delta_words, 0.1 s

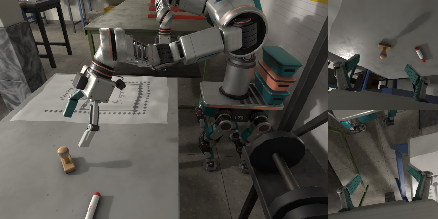R 11 472 1139, 0 100 0, -5 0 -100, 144. L -248 383 440, -46 83 -33, 59 0 -81, 144. Camera 505, 1 57 82, 100 -2 0

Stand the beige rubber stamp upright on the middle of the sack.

R down 1 tipaway 0 L left 6 down 12 near 4 tipaway 0
